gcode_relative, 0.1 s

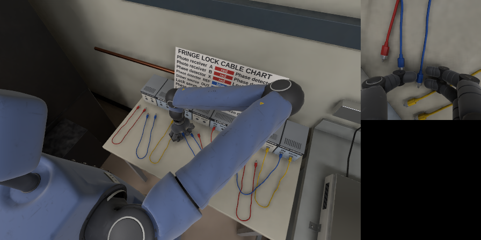R 582 -73 3, 7 -4 -100, -84 54 -8, 16, tips 0 -20 159, 15 18 160, -15 18 160. Base. Camera 135 -369 1001, 45 31 -84, 47 -88 -7

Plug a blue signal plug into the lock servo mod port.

G91 G1 X0.0 Y0.0 Z0.0 A0.0 B0.0 C0.0 S8.5
M100 (thumb) 0.0 2.5 0.0
M100 (index) 0.0 -2.2 -0.2
M100 (middle) 0.0 -2.7 -0.2
